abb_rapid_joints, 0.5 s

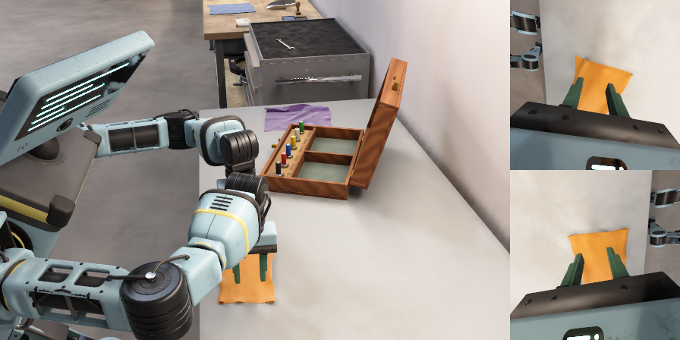R joints 125 27 -86 93 94 -93 -24, 536 -103 51, 0 4 -100, -100 -1 0, 42. L joints 117 24 -75 92 87 -101 -21, 533 85 52, -1 -3 -100, 100 1 -1, 42. Torso joints 334. Base. Camera 502 -1037 794, 5 88 -47, 100 -8 -4
T_ROB_R: MoveAbsJ [124.6,27.1,-86.2,92.9,93.7,-93.0,-24.2], vmax, fine, tool0;
T_ROB_R: g_MoveTo 42.4;
T_ROB_L: MoveAbsJ [116.7,23.7,-75.3,92.4,86.6,-101.0,-21.5], vmax, fine, tool0;
T_ROB_L: g_MoveTo 41.6;
Set_torso [334.0];
Set_base [0.0,0.0,0.0];

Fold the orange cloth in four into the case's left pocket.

T_ROB_R: MoveAbsJ [124.6,27.0,-86.3,92.8,93.6,-93.1,-24.3], vmax, fine, tool0;
T_ROB_L: MoveAbsJ [116.6,23.7,-75.3,92.3,86.5,-101.0,-21.6], vmax, fine, tool0;
Set_base [11.4,44.5,-4.9];
